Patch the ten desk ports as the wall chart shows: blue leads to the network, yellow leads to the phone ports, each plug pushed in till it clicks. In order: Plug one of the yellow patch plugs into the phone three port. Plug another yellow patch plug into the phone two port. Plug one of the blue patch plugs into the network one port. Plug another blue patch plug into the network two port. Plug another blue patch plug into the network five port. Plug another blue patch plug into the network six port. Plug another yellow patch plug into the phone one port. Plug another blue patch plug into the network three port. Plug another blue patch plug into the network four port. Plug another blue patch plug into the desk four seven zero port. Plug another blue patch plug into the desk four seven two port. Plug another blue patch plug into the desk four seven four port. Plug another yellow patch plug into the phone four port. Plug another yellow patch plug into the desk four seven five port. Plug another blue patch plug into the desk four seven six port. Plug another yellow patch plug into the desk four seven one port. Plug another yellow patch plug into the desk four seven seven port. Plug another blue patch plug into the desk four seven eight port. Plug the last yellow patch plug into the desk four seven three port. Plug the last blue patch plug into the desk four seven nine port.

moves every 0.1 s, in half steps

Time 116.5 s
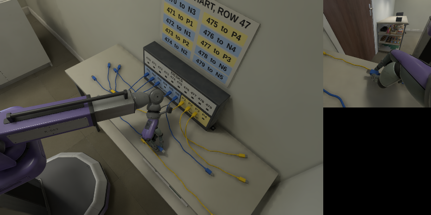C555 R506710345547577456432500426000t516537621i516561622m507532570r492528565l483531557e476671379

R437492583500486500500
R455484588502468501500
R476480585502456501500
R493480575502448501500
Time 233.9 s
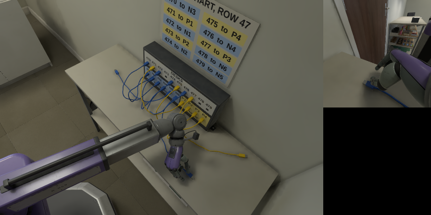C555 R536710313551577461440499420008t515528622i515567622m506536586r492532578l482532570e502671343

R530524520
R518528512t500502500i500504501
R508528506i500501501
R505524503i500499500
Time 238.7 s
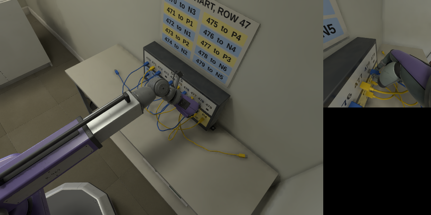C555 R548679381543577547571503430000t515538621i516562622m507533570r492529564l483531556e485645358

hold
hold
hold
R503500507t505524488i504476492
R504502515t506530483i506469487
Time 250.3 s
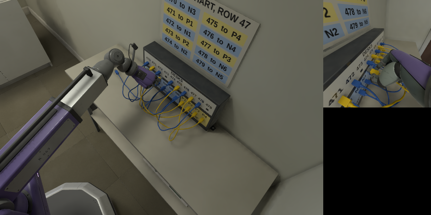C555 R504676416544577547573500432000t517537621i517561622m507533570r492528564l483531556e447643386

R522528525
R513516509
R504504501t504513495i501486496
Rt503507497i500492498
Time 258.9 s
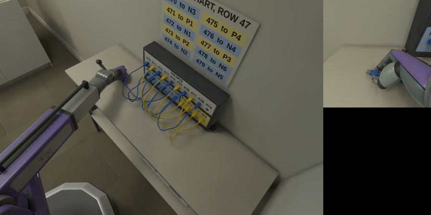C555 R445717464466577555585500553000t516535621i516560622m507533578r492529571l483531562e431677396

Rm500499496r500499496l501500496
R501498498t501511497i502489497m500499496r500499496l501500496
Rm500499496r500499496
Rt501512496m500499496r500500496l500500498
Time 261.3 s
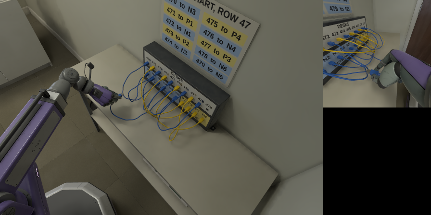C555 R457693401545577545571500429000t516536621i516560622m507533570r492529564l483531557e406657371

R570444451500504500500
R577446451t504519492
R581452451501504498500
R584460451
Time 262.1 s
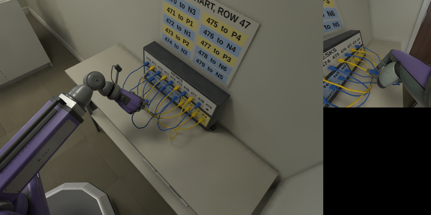C555 R492674379546577545569500428000t518536621i516560622m507533570r492529564l483531557e432643355

R581480444
R589486451t501519491
R595488456
R597490457
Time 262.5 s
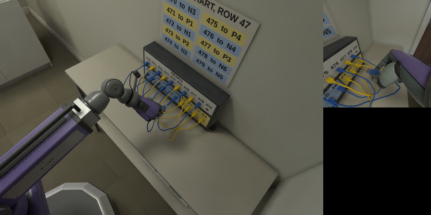C555 R511671369546577545569500428000t517536621i516561622m507533570r492529564l483531557e447640347

R597492460
R601496465
R607502478
R614512493
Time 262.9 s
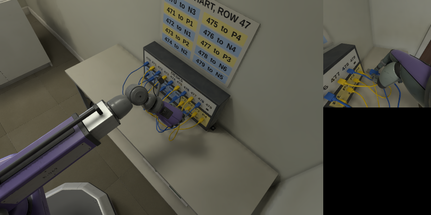C555 R533671363546577545569500428000t517536621i516561622m507533570r492529564l483531557e466639343

R611520508
R594528518
R570532526
R544532528
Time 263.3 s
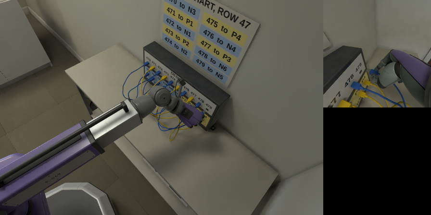C555 R551677367547577544569500428000t517536621i516561622m507533570r492529564l483531557e485643348

R523524520
R508512510t500519492
R499502502
hold
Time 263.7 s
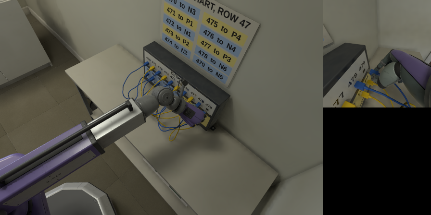C555 R553680369547576544569500428000t516536621i516561622m507533570r492529564l483531557e488646350

hold
hold
hold
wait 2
R505498503498498503500
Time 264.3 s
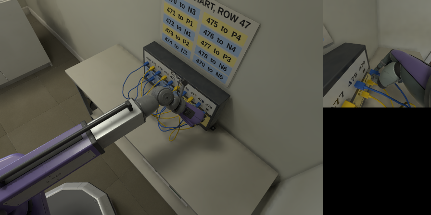C555 R553680370547576544569500428000t516536621i516560622m507533570r492529564l483531557e488646351

R509498508498498506500
R510498510499498504500
R508498506
R508496506
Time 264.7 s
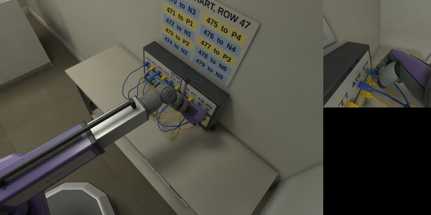C555 R555680372544578544570501428000t516536621i516560622m507533570r492529564l483531557e491645352

R507496507
hold
hold
hold
R502500508t504528486i505470488
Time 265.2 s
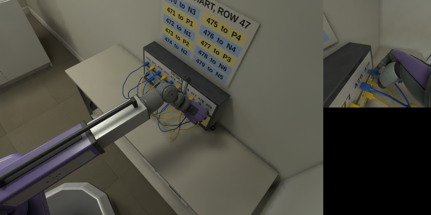C555 R556680372544578544570501428000t515536621i516561622m507533570r492529564l483531557e492645353

R504502515t505530484i506468486
R508502517t505530483i507466485
R511500520i506465484
R515502525i506466485
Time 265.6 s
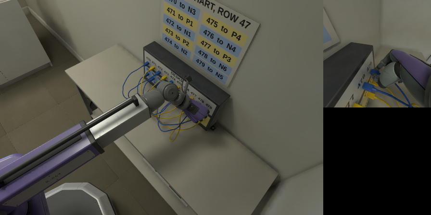C555 R557680374544578544569501428000t514538620i516562622m507533570r492529564l483531557e493645356

R515504525500498500500t506528484
R513504521t506527485i507465484
hold
hold
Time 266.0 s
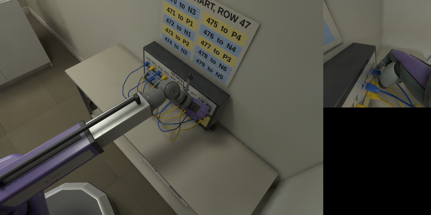C555 R558679376544579543569501428000t511540619i516563622m507533570r492529564l483531557e494645357

hold
R503504507t508523489i506467487
R498502499t506517493i504475492
R498502499t501506498i501492498r500500499
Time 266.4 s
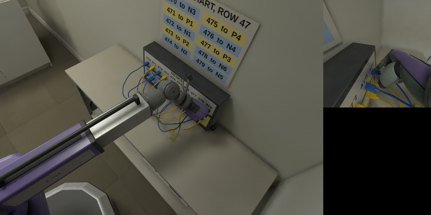C555 R557679375544578544570501428000t512539620i516563622m507533570r492529564l483531557e494645356

R500500500t499500499i500501500r500500499
Rr499500500
Rt499500499i500501500r499500500
Rt500499500r500500499
Rt500497500i500502500r500500499
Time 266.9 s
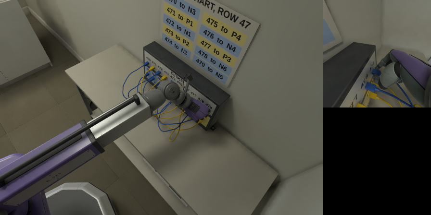C555 R557680375544578544570501429000t511538619i515566623m507533570r492529564l483531557e493645356

Rt501491501i500505500m500500504r500500503l500500503
Rt502490502m500501505r499501506l500500505
R501498496t503492502i500502500m499502511l500501510
R501494491t503493501i500503500m500502507l500501506
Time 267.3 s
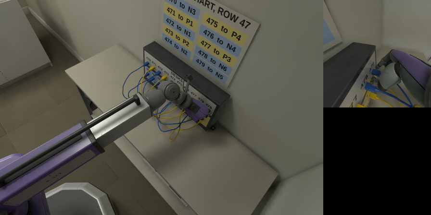C555 R558680375544578544570501429010t513528621i515571623m507534578r492530571l482531563e494645356

R488472482t502495501i500502500m500501504r500501503
R467448473m500501503r500501503l500501502
R445428475r500501503l500501503
R427418487501502498500m500501503r500501503
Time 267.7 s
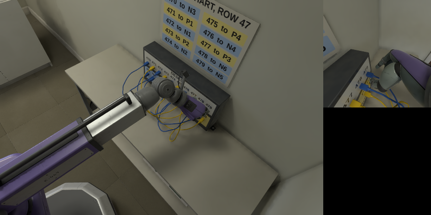C555 R550669371544578544570501429015t515523622i516573623m507535582r492531575l482532566e488637352

R412412508m500501503r500501503l500501502
R405414523499500497500m500501503l500501502
R421432524499500497500r500500502l500500504
R444452518m500501502
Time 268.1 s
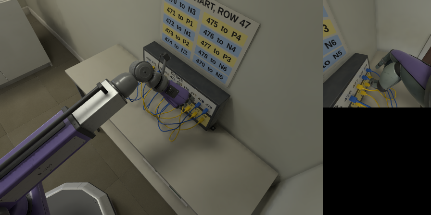C555 R533653374546577544569499428016t515523622i516573623m507536585r492532578l482532570e471624354

R472474510
hold
hold
hold
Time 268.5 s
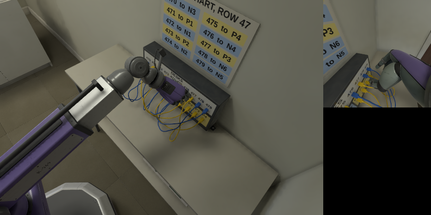C555 R530651376546577544569500428016t515523622i515573623m507537586r492531578l482532571e468622355

R499498497
hold
hold
hold
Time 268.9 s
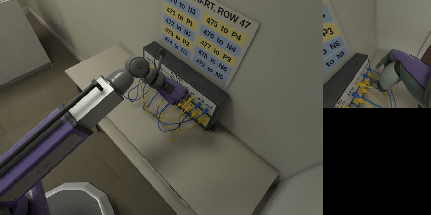C555 R530651376546577544569500428016t515523622i515573623m507537586r492531578l482532571e468622355

hold
hold
hold
hold
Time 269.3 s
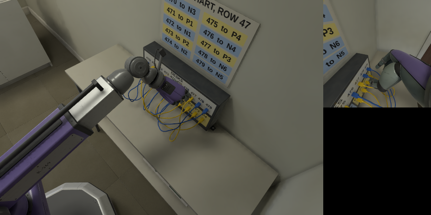C555 R530651376546577544569500428016t515523622i515573623m507537586r492531578l482532571e468622355

done
